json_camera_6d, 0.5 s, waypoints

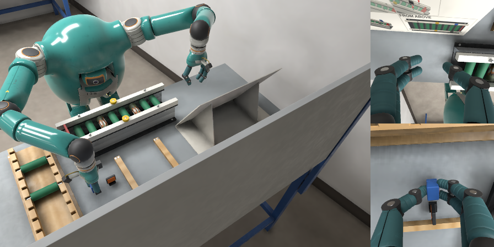R -329 226 1044, -8 63 78, -56 -67 49, 14, tips 0 -15 144, 12 16 146, -12 16 146. L 40 -185 1224, -6 66 75, -82 39 -41, 36, tips 0 27 146, 12 -26 147, -12 -26 147. Base. Camera 984, 5 -66 -75
{"right": {"position": [-0.329, 0.226, 1.044], "rotation": [-0.826, 0.394, -0.402, -0.558, -0.672, 0.487], "gripper": 0.014, "thumb": [0.000, -0.015, 0.144], "index": [0.012, 0.016, 0.146], "middle": [-0.012, 0.016, 0.146]}, "left": {"position": [0.040, -0.185, 1.224], "rotation": [0.564, 0.644, -0.517, -0.823, 0.395, -0.407], "gripper": 0.036, "thumb": [0.000, 0.027, 0.146], "index": [0.012, -0.026, 0.147], "middle": [-0.012, -0.026, 0.147]}, "base": [0.000, 0.000, 0.000]}

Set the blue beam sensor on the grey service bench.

{"right": {"position": [-0.330, 0.234, 1.052], "rotation": [-0.826, 0.395, -0.402, -0.559, -0.668, 0.491], "gripper": 0.021, "thumb": [0.000, -0.020, 0.144], "index": [0.012, 0.020, 0.146], "middle": [-0.012, 0.020, 0.146]}, "left": {"position": [0.039, -0.185, 1.223], "rotation": [0.565, 0.636, -0.525, -0.823, 0.395, -0.408], "gripper": 0.037, "thumb": [0.000, 0.027, 0.146], "index": [0.012, -0.026, 0.147], "middle": [-0.012, -0.026, 0.147]}, "base": [0.000, -0.001, 0.000]}
